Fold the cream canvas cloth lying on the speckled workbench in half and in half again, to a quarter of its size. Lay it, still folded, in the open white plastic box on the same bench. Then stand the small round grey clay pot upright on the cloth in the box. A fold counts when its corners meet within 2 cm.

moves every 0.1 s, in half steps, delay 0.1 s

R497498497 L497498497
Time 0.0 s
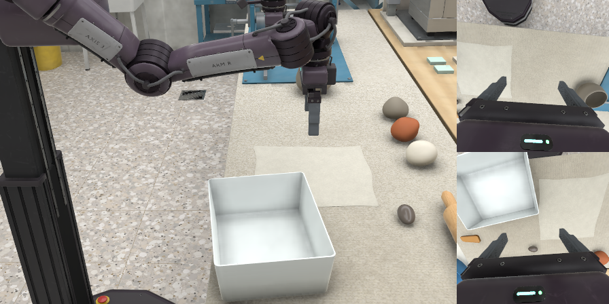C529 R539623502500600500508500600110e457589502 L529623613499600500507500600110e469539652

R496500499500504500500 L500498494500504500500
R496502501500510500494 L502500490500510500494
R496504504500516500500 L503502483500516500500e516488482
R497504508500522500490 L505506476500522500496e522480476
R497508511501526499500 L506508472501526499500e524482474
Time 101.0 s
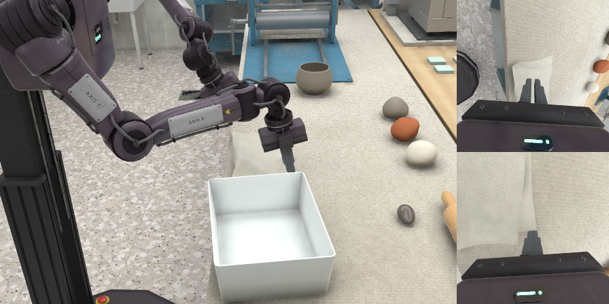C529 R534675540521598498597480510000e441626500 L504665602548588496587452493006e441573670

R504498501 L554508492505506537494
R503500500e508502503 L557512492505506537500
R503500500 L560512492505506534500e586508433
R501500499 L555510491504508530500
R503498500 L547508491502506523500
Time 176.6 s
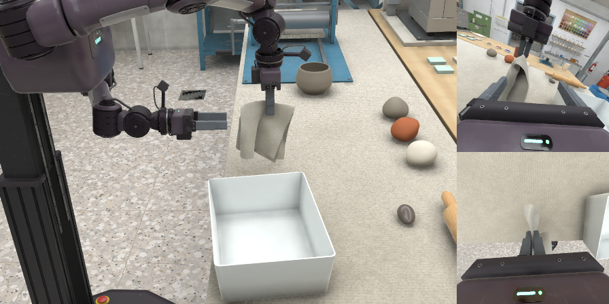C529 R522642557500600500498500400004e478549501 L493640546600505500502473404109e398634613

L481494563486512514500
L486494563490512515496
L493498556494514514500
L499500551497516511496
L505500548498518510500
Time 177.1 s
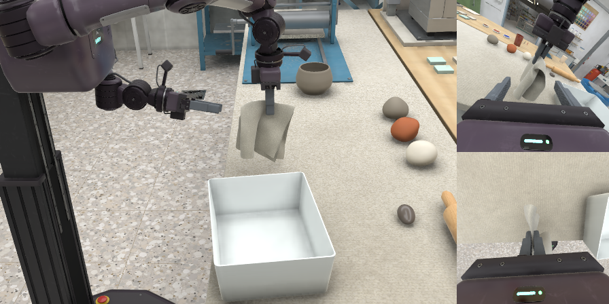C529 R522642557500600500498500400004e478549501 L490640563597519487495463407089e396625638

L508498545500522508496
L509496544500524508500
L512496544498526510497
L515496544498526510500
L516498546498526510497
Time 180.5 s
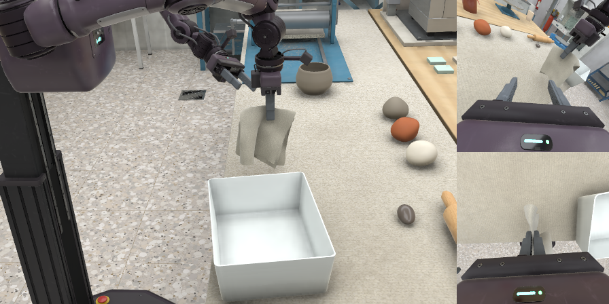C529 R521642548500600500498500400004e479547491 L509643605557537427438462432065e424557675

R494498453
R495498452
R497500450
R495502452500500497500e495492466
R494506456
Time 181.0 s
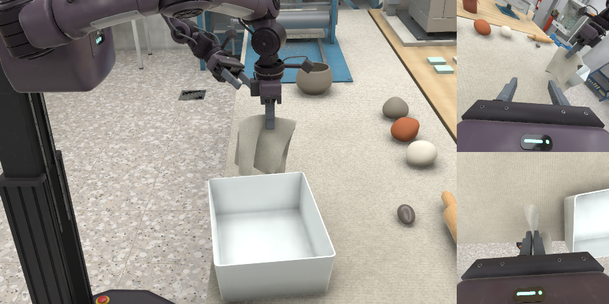C529 R520642535500600500498500400004e478546479 L509643605557537427438462432065e424557675

R492506466500500497500
R495510477500500497500
R496514487499500496500
R496518493499500496500
R497520497
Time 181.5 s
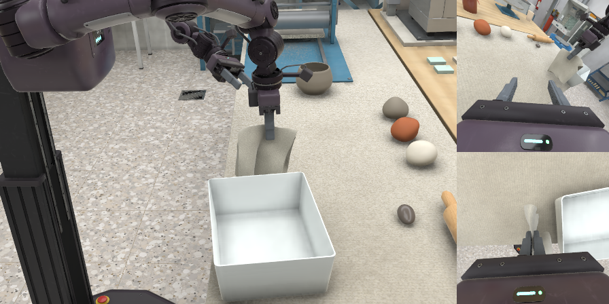C529 R519645527503600500498500400004e477545472 L509643605557537427438462432065e424557675

R499520501500500497500
R498520513500500494500
R498518521500500494500
R498518527500500494500
R501518530500500494500
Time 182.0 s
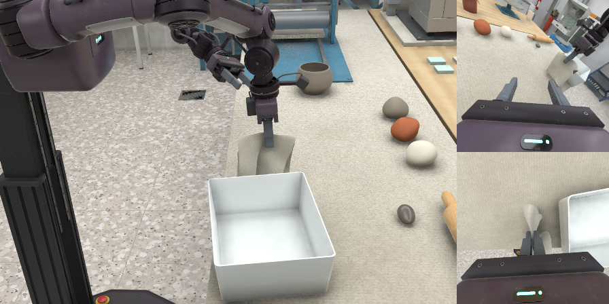C529 R520651530507600499498499400004e478549474 L509643605557537427438462432065e424557675

R500518528500500494500
R501520527500500494500
R501520527500500494500
R500520525
R500520528501500496500
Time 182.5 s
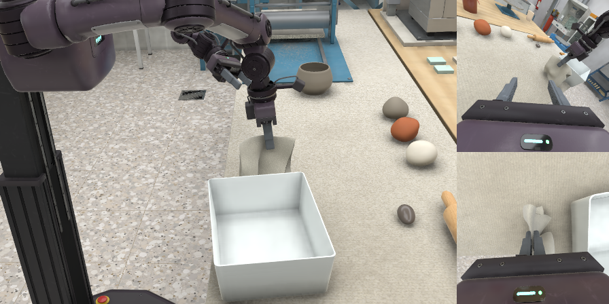C529 R520656538512599499498499400004e480553481 L509643605557537427438462432065e424557675

R500522528
R500520528499500496500
R498520530499500496500
R497520528
R498518527501500496500
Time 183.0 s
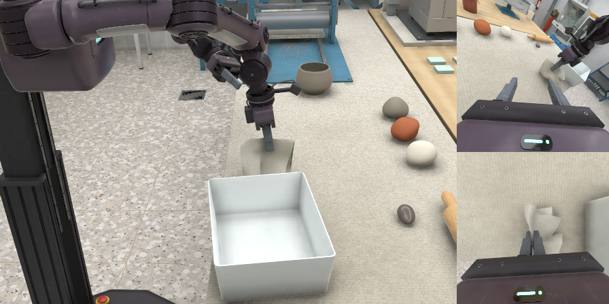C529 R521663547515599499498499400004e480558489 L509643605557537427438462432065e424557675

R500518525
R500520525500500497500
R500522525
R498522527500500497500
R501522527
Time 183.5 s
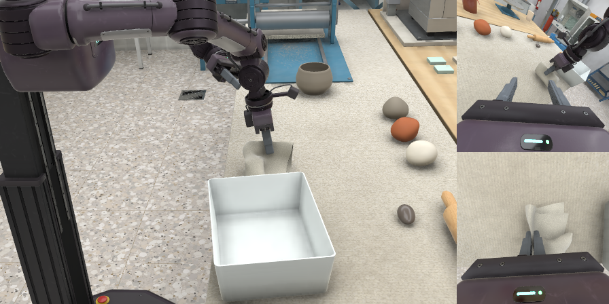C529 R521669554517599499498499400004e480563498 L509643605557537427438462432065e424557675

R500522525500500497500
R498518521
R495514518
R497510514
R496508510e496520510
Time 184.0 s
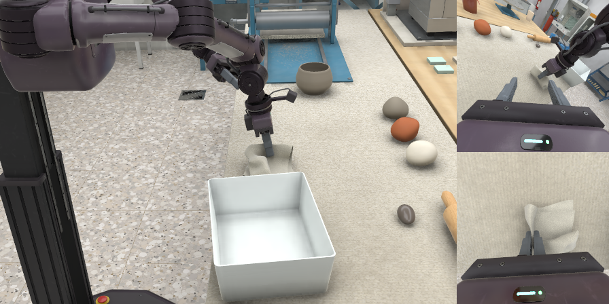C529 R522674561519598498498498400004e478568506 L509643605557537427438462432065e424557675

hold
hold
hold
hold
R494496494501500499500
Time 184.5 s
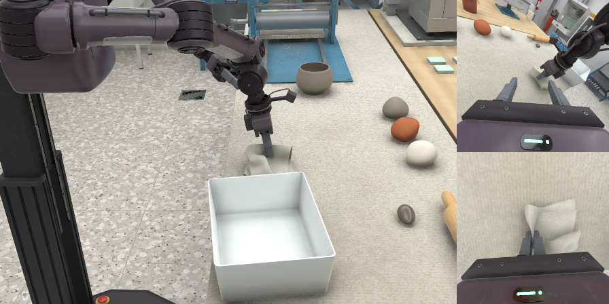C529 R522675562519598498498498400005e478570507 L509643605557537427437462432065e424557675

R495486489501500496500e505500479
R495476483502500493500
R496470476500500492500e508490462
R496462470502500490500
R496460467499500490500
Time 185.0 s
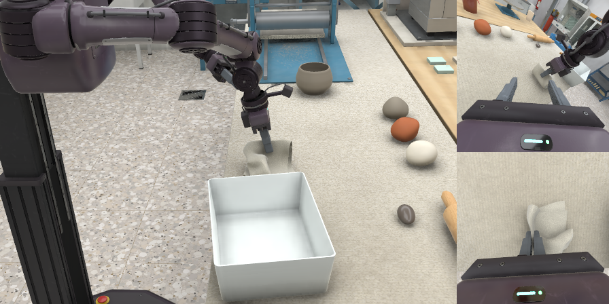C529 R521669559525597498498499400004e479568500 L509643605557537427438462432065e424557675

R498460466499500490500
R495464469500500492500
R496464467500500492500
R498464466499500493500
R498464466499500493500
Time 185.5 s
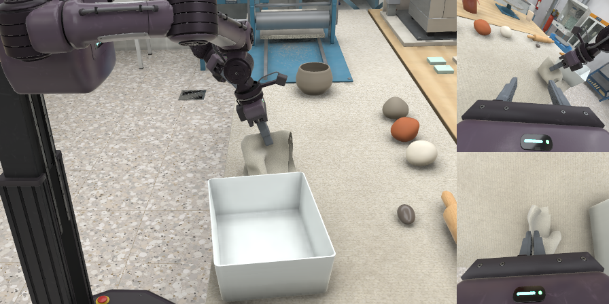C529 R521659550533594498498499400004e480561488 L509643605557537427437462432065e424557675

R496466465499500493500
R495466466499500493500
R495464466499500493500
R496464465500500494500
R495466466500500494500
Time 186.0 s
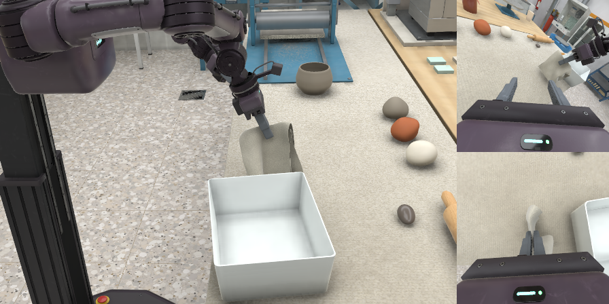C529 R520650541539592497498498400004e479554479 L509643605557537427437462432065e424557675

R496468473e493466484
R496472479
R496478484499500499500
R496486487
R497492491
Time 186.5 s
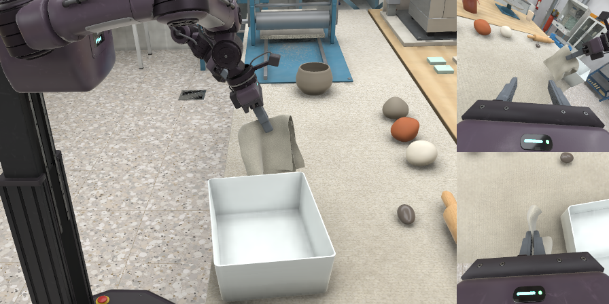C529 R520642535542591497498497400004e477547472 L509643605557537427438462432065e424557675

hold
hold
hold
hold
hold
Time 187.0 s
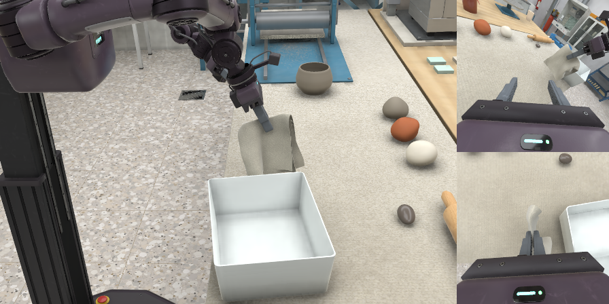C529 R520642535542591497498497400004e477547472 L509643605557537427438462432065e424557675

hold
hold
hold
hold
hold
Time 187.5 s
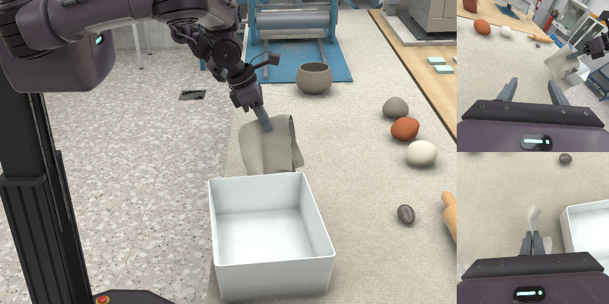C529 R520642535542591497498497400004e477547472 L509643605557537427438462432065e424557675

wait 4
R492498491501500499500
R486500486
R483504477
R482508473500502497500
R485512476
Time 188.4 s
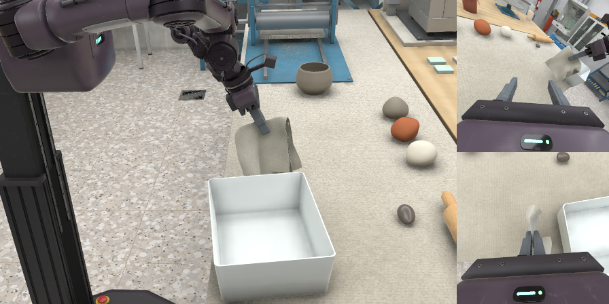C529 R517643531543590497498498400004e476547469 L509643605557537427438462432065e424557675

R490514481500500497500
R495518486
R496524487500500497500
R499524493
R501518496
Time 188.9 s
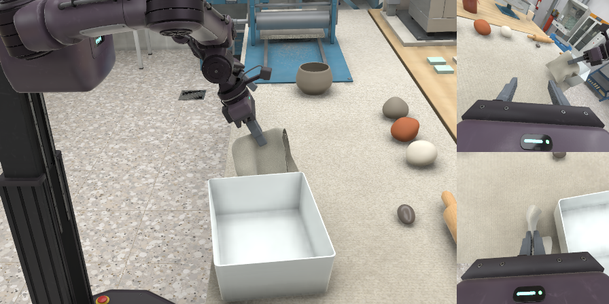C529 R516648527545589497497498400004e476549465 L509643605557537427438462432065e424557675

R510514502
R518510505
R524508507499500501500
R525510509500500503500
R524510513501500504500e508506523
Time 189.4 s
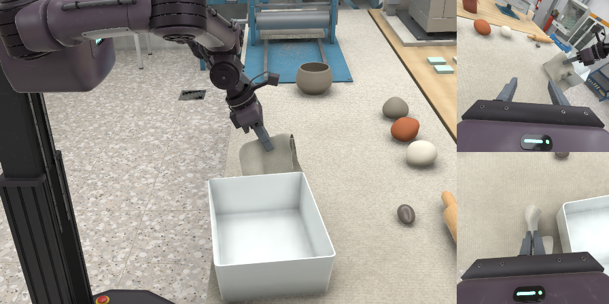C529 R521652529544590496497497400004e477552467 L509643605557537427438462432065e424557675

R521510516501500504500
R518510519501500504500
R514512520500500506500
R512510521500500506500
R510512521
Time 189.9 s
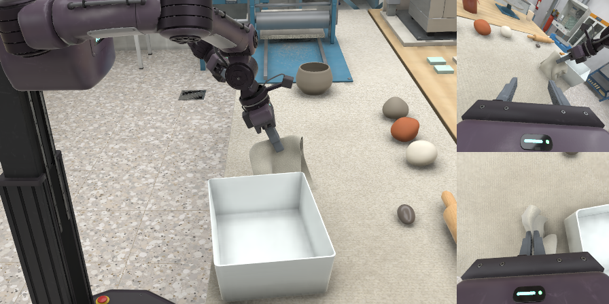C529 R527656534539592497497498400004e479555474 L509643605557537427438462432065e424557675

R508514520501500504500
R507516521501500504500
R507514521501500504500
R505516523
R505516523500500503500
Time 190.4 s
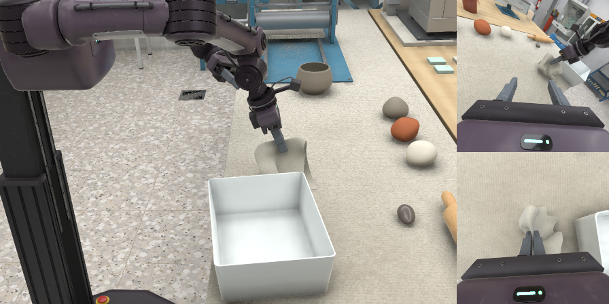C529 R529660540535594497497498400004e480559481 L509643605557537427438462432065e424557675

R504516524500500503500
R501516524500500503500
R502514525500500503500
R504514524
R504516524501500501500
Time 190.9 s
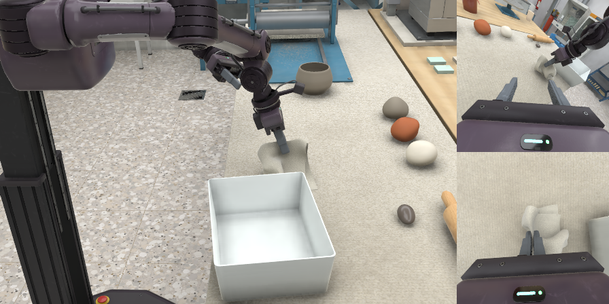C529 R531665548532595497497498400004e480563490 L509643605557537427438462432065e424557675

R505516526501500501500
R504518527
R502516525501500501500
R502514523
R502516523
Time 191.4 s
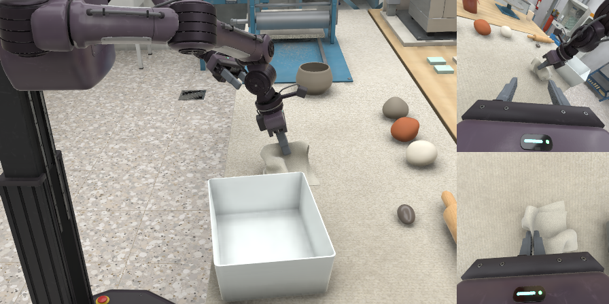C529 R533670555530595498497499400004e479568499 L509643605557537427438462432065e424557675

R502518525500498503500e488534539
R501516524
R501512518
R497510514
R496510510
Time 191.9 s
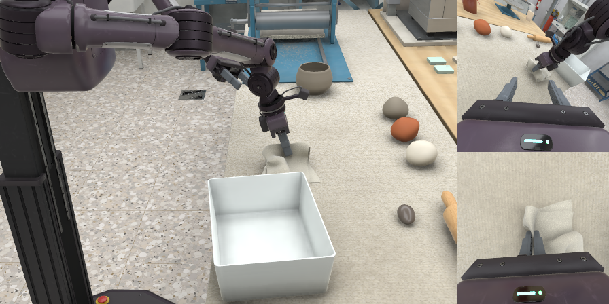C529 R535674561529596497498498400004e477574507 L509643605557537427438462432065e424557675

R496508504
hold
hold
R494498494503500500500e503506489
R492488489503500497500
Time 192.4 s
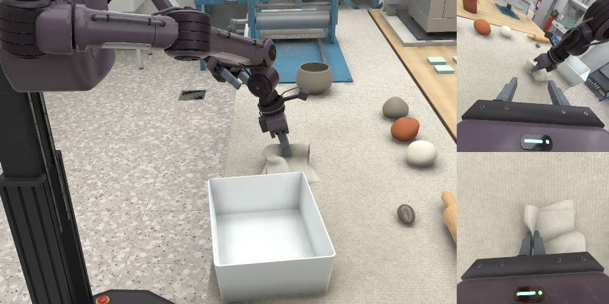C529 R534675562529596497498498400005e476575509 L509643605557537427438462432065e424557675

R490480481503500497500
R489472477503500497500
R491462470501500496500
R489458469503500494500
R488458467500498494500
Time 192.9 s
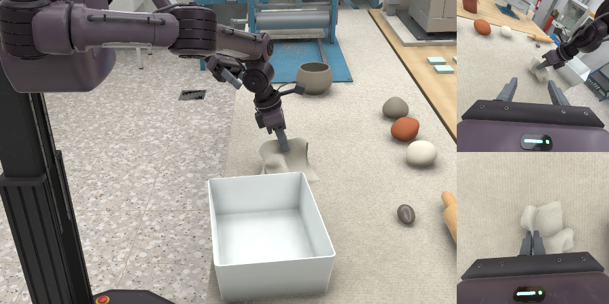C529 R533668557533594499498500400004e479571498 L509643605557537427438462432065e424557675

R489456466500498494500
R489454466501496496500
R489456466500492497500
R491458467499488496500
R491458470500486494500
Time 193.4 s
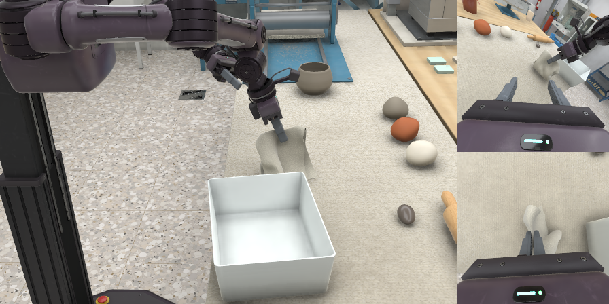C529 R530656548537593501503500400004e480562484 L509643605557537427437462432065e424557675

R493464476500484497500
R497468480500482497500
R499472482500476497500
R500474483501472499500
R502478484501468499500
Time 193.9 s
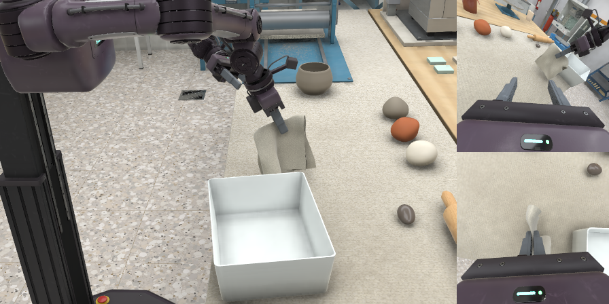C529 R529647542539592508522500402004e478555473 L509643605557537427438462432065e424557675

R504480487501464499500
R506482489501464499500
R507484490501464499500
R507492493501464499500
R507496496501464499500
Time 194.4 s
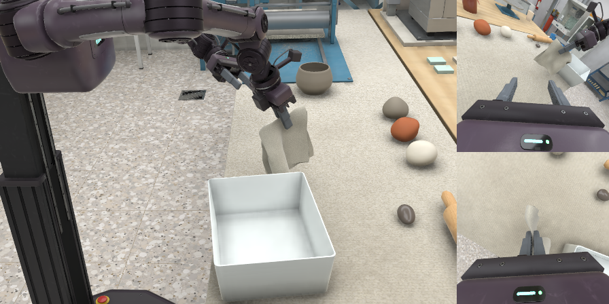C529 R531642539535591522552500415004e475552463 L509643605557537427438462432065e424557675

R507496499501464499500e496492493
R509494497501466499500
R509496497501466499500
R507498496500464500500
R509498497500464500500
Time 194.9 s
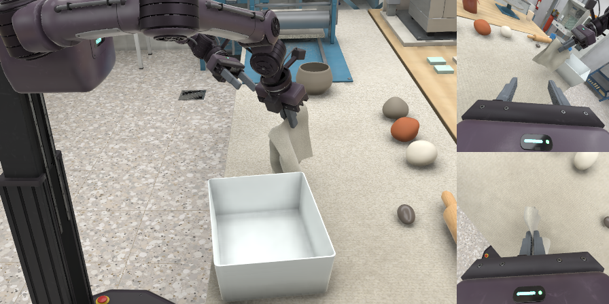C529 R534642539527591533578500437004e474550460 L509643605557537427438462432065e424557675

R510498499500464500500
R509498497500466500500
R509498497500470500500
R510498499500472500500
R509498497500474500500
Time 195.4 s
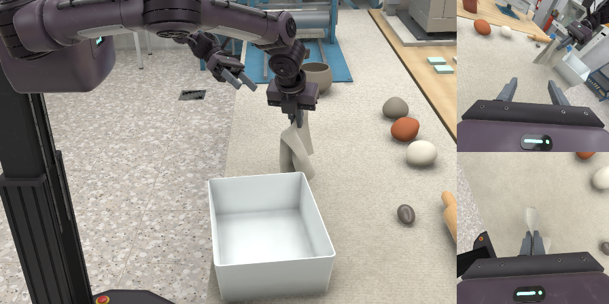C529 R537642539515591539594500465004e475549463 L509643605557537427438462432065e424557675

R509502497500476500500
R507510499501478499500
R504516496501482499500
R501518496500488500500
R499522496500494497500
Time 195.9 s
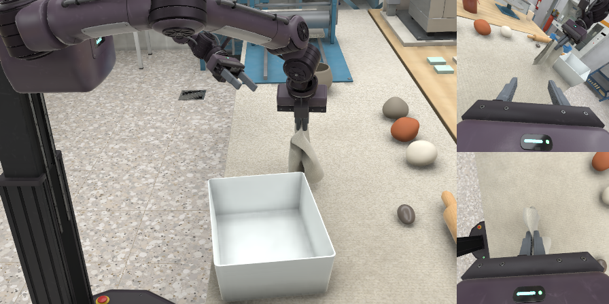C529 R540645539507591542599500484004e477550468 L509643605557537427438462432065e424557675

R493526498499498493500
R487522501497500491500
R482520504497500491500
R474518505495500489500
R469518508495502486500
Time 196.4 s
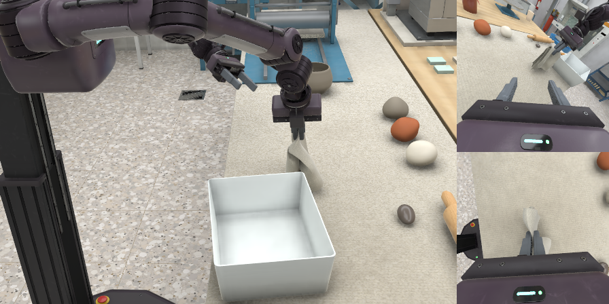C529 R538651540512591540599493486004e477553467 L509643605557537427438462432065e424557675

R469516508493502484500
R469516505493500484500
R470518504493500484500
R470522504493500484500
R470522504493502482500
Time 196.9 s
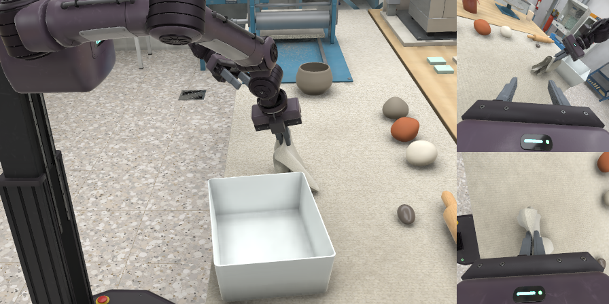C529 R530657542525591534597478486004e476553465 L509643605557537427438462432065e424557675

R470522504493502482500
R469524502493500482500e503526497
R470524501493500479500
R473524498495502477500
R473524501495502477500
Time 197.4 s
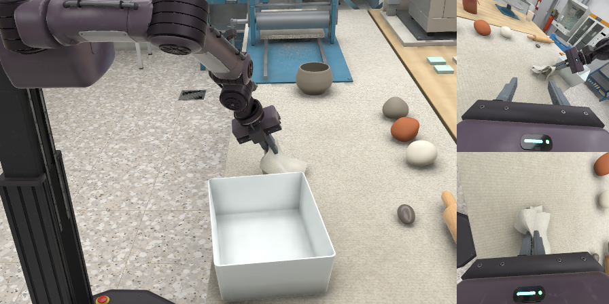C529 R522664543542587527591460487004e477557465 L509643605557537427437462432065e424557675

R473520504495502477500e503534509
R474520505495500477500e501544504
R475522502495500477500
R476520498496502479500 L497494497501502499500
R476520498497502483500
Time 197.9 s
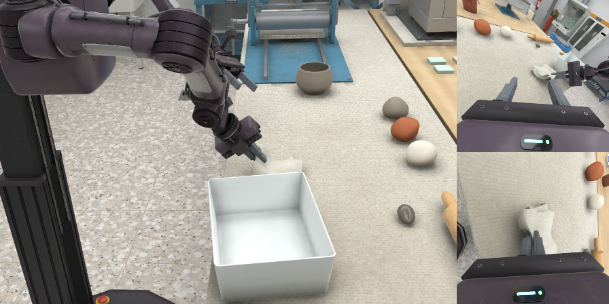C529 R515670544560577522580441489004e477566467 L509643605557537427437462432065e425557675

R475522500496500484500
R475522502496500484500
R476522501497500486500
R479518501499500487500
R483516503499500490500
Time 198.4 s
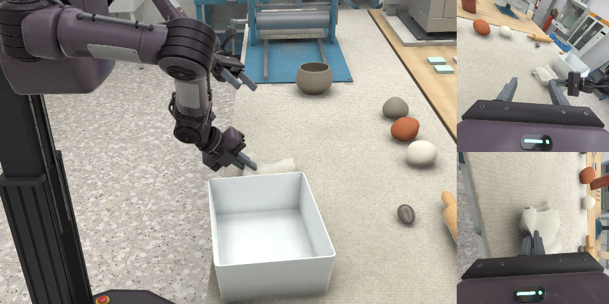C529 R509676545570568520571430490004e478571474 L509643605557537426437462432065e425556675

R487514501500500494500
R490512498
R492508500500500500500
R494504500
hold
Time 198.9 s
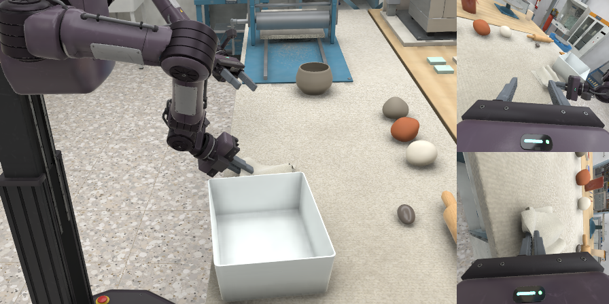C529 R508678545575564519566426490004e479574478 L509643605557537427437462432065e425556675

hold
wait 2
R496504499500500503514
R496504499500500503505
hold
hold
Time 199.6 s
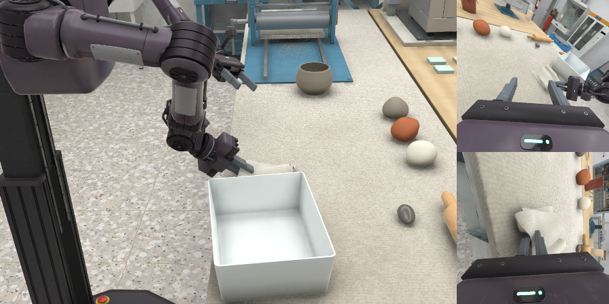C529 R508678545575564518566426490014e479575478 L509643605557537427437462432065e425557675

R499502499500500503507
R500498497
hold
R500498497
hold
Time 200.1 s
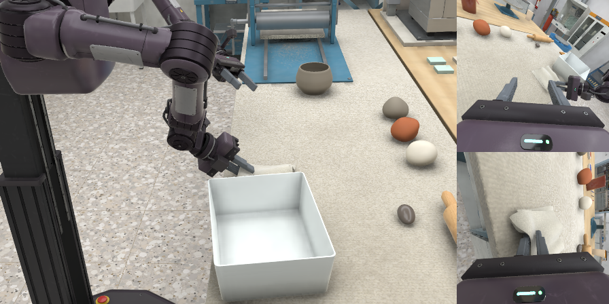C529 R508678545574565518567427490015e479575478 L509643605557537427437462432065e425557675

hold
R496502499501498501508
hold
R493504498500500503508
R496502499
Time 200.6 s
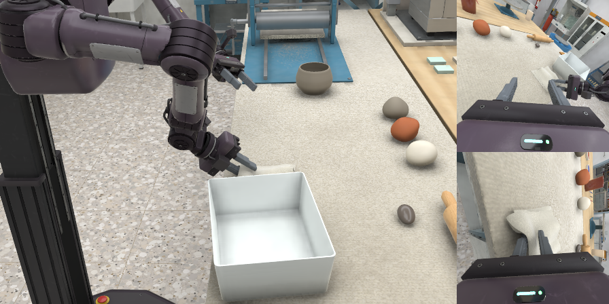C529 R509677545574564519566426490028e479573478 L509643605557537426437462432065e425557675

R493504498500498503508
R493500498
R492502500499498504509
R493502498
R492504500
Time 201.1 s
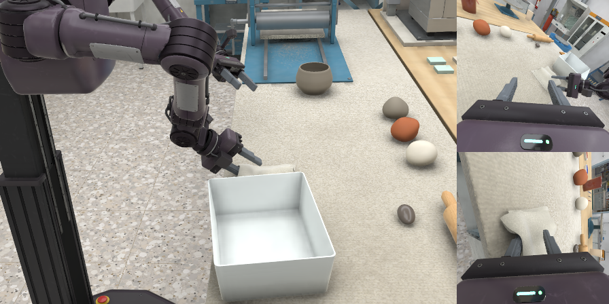C529 R510676545574564518566426490043e479572477 L509643605557537427437462432065e425556675

R493502498
R496500499
R497498497
R497496497501500501500
hold
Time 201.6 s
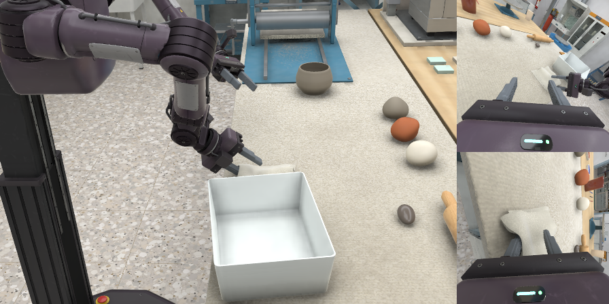C529 R510675545573565519568427491044e479572476 L509643605557537427437462432065e425556675

hold
hold
L503500489506496503497
L510500479513492504491
L516502471518490507500
L522504465522488509483
